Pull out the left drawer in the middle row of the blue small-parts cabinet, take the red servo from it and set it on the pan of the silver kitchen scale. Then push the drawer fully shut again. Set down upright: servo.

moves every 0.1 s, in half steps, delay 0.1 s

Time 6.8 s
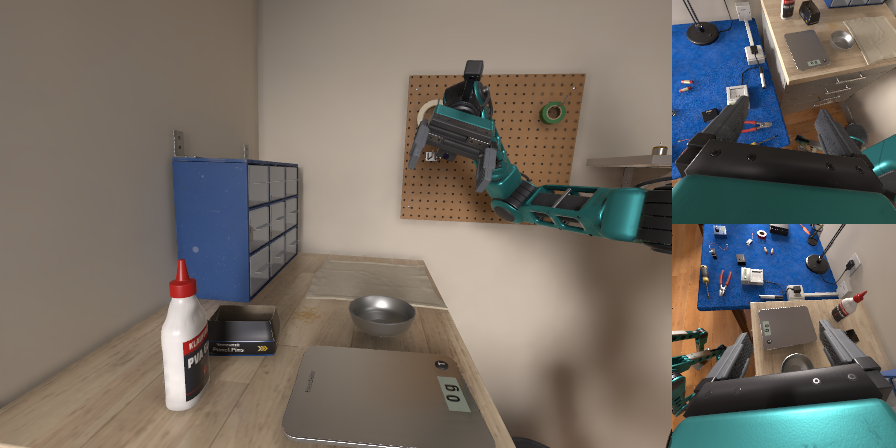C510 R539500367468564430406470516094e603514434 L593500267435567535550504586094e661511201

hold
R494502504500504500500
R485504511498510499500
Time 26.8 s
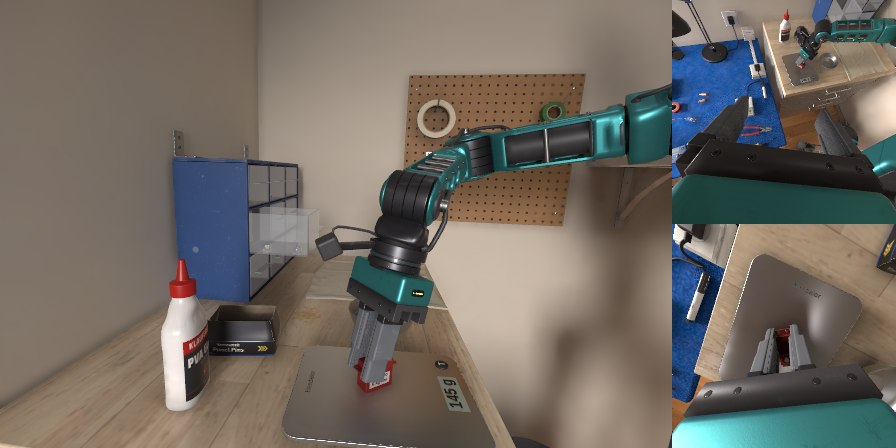C510 R508560337478597487450500587019e560491404 L593465267434567535550504586094e661476201

hold
hold
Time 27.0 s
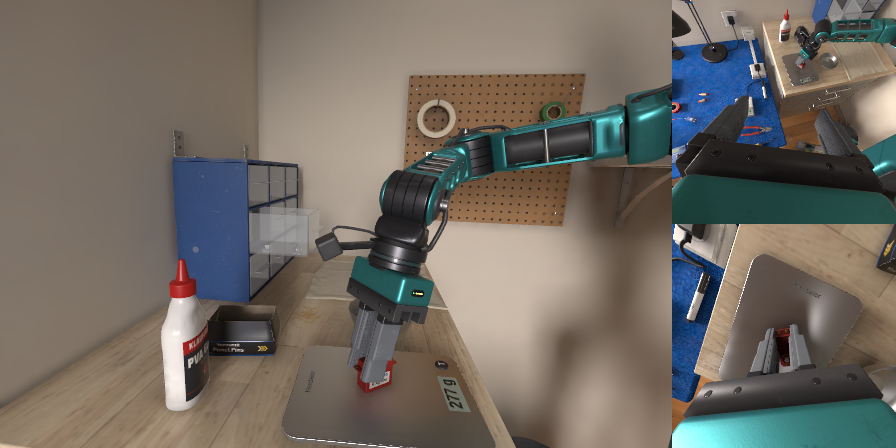C510 R508560337478597487450500587021e560491404 L593465267434567535550504586094e661476201

hold
R500500500
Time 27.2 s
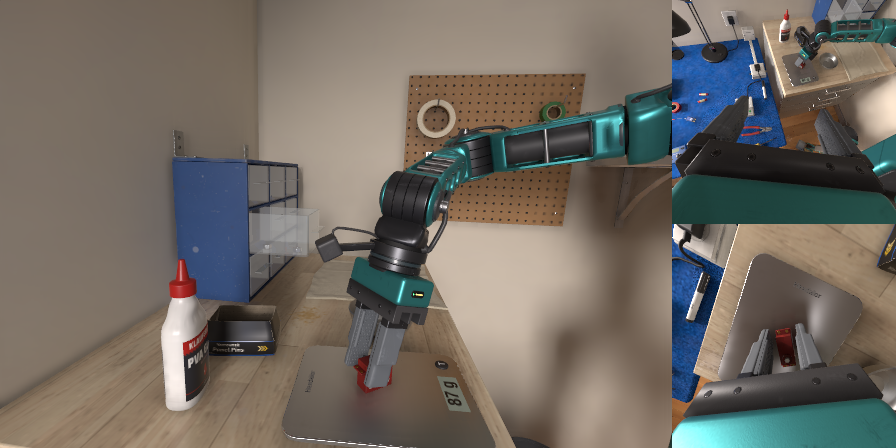C510 R508561337478597487450500587039e560491404 L593466267435567535550504586094e661476201

hold
R502492501
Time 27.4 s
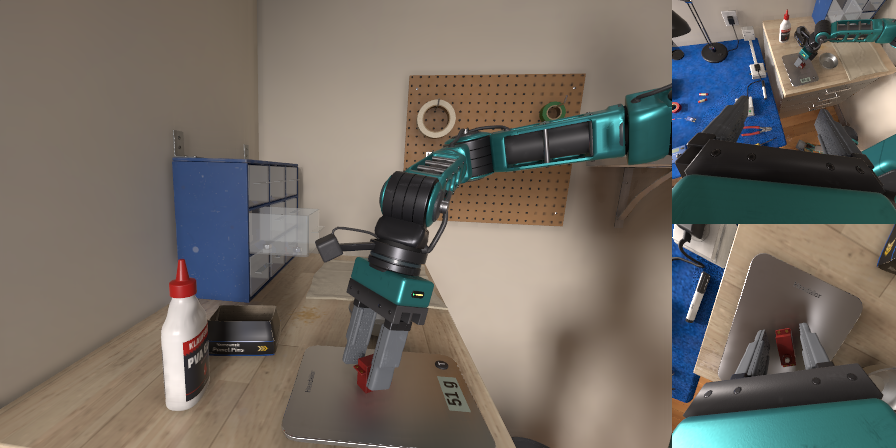C510 R508561337478597487450500587044e560491404 L593465267435567535550504586094e661476201

R504474502
R505450504
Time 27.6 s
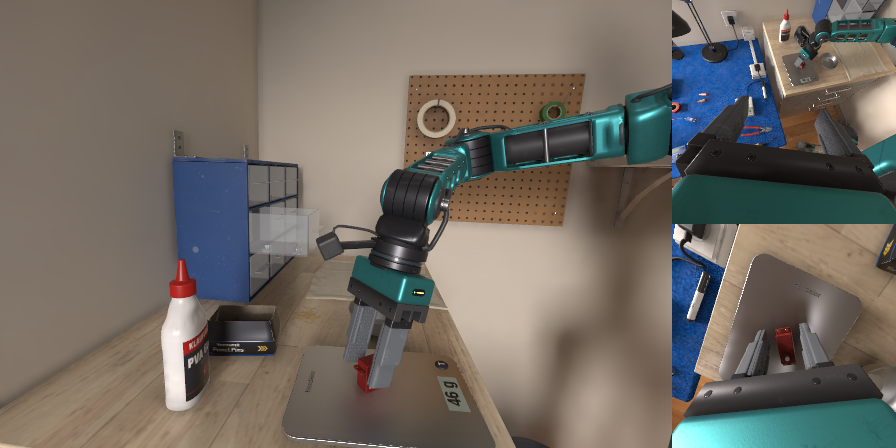C510 R509559337478597487450500587044e561491404 L593466267435567535550504586094e661476201

R506428511
R506424528498506506497
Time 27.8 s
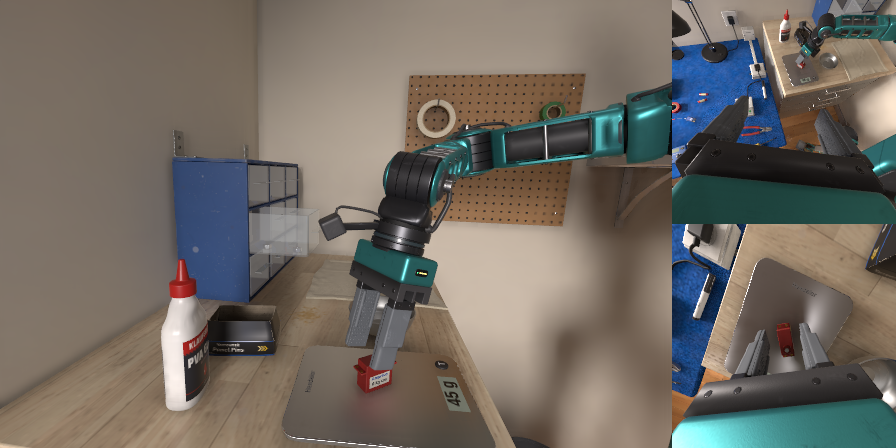C510 R509553338477597487450500587044e561489405 L593465267435567535550504586094e661476201

R498434558497512514507
R492452583497518518490
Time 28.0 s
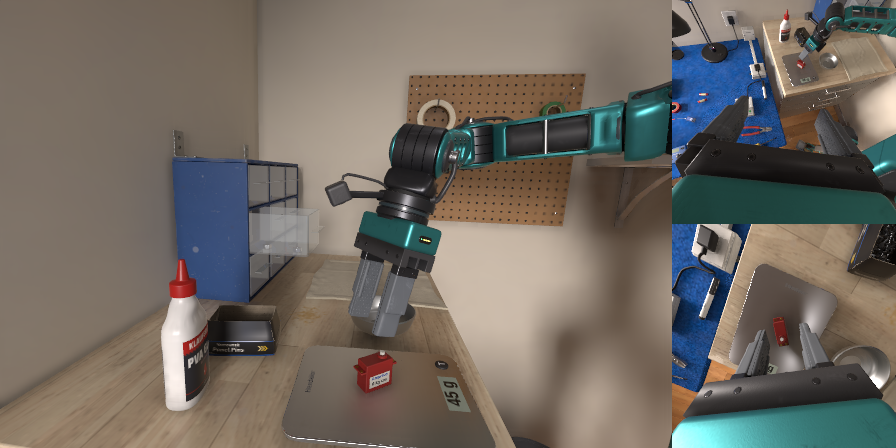C510 R510544342474596487453499588043e563486409 L593466267435567535551504586094e661476201

R489470597495522522495
R489480601495524524491
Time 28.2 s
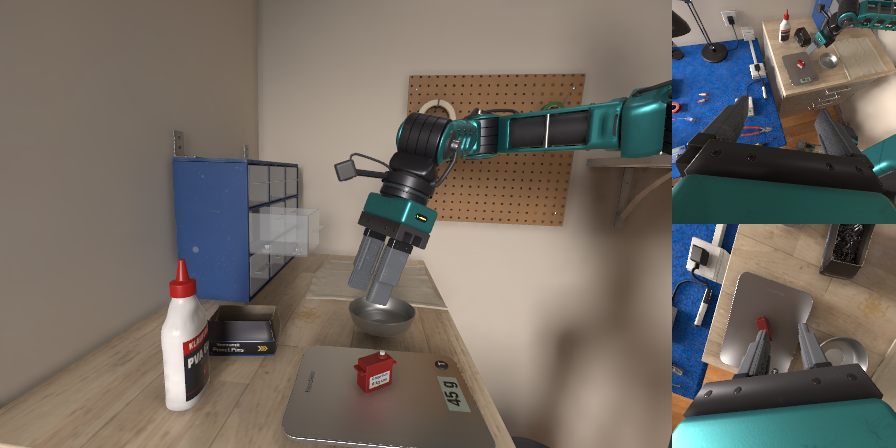C510 R508539352465593488460497592038e569480416 L593465267435567535551504586094e661476201

R488480603495524524500
R486480604497522524494e570454539
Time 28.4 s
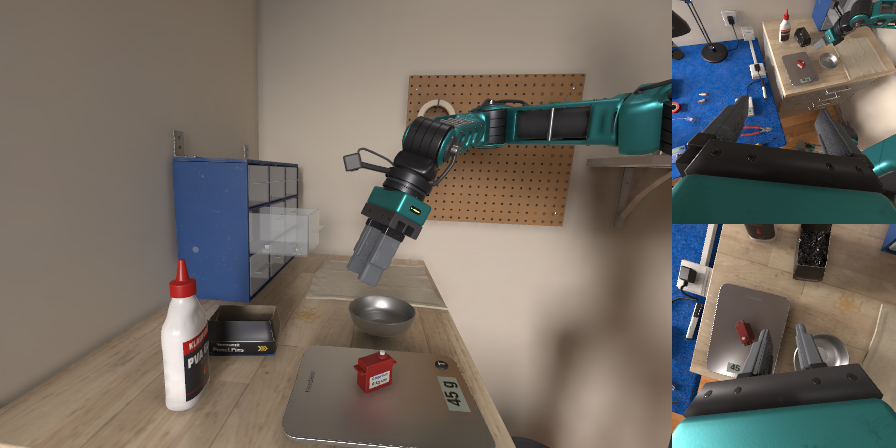C510 R507537364455589490470496595034e577474422 L593465267435567535551504586094e661476201

R488480603497522524500e569462532
R488480603494524526496e567468527
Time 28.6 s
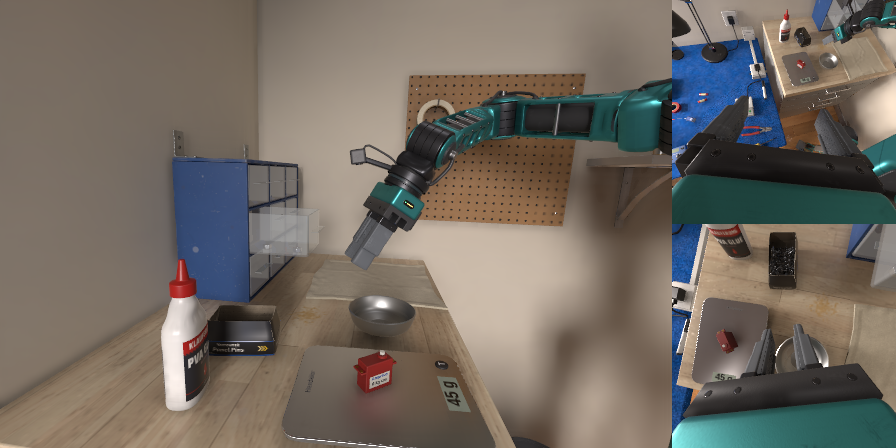C510 R506535375446584493478494597029e585469426 L593466267435567535551504586094e661476201

R488480603494524526500
R489480606497524524496
